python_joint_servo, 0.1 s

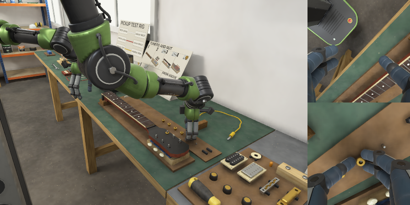R joints 0 9 66 41 -61 101, 533 -157 22, 0 0 -100, -45 -89 0, 9, tips 0 -13 145, 12 12 146, -12 13 146. L joints -42 -42 129 -40 -81 -95, 223 187 150, 1 0 -100, 79 62 0, 65, tips 0 42 145, 12 -41 147, -12 -41 147. Torso joints 842. Base. Camera 13 -708 505, 49 77 -42, 85 -53 2
right.servo_j([-0.002, 0.165, 1.144, 0.708, -1.069, 1.766])
right.gripper.move(0.009)
right.move_thumb(0.000, -0.013, 0.145)
right.move_index(0.012, 0.012, 0.146)
right.move_middle(-0.012, 0.013, 0.146)
left.servo_j([-0.740, -0.738, 2.249, -0.700, -1.415, -1.654])
left.gripper.move(0.065)
left.move_thumb(0.000, 0.042, 0.145)
left.move_index(0.012, -0.041, 0.147)
left.move_middle(-0.012, -0.041, 0.147)
torso.move(0.842)
base.move(0.000, 0.000, 0.000)

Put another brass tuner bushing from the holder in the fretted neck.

right.servo_j([-0.003, 0.162, 1.155, 0.704, -1.074, 1.772])
right.gripper.move(0.006)
right.move_thumb(0.000, -0.012, 0.144)
right.move_index(0.012, 0.011, 0.146)
right.move_middle(-0.012, 0.010, 0.146)
left.servo_j([-0.739, -0.738, 2.249, -0.699, -1.415, -1.655])
left.gripper.move(0.066)
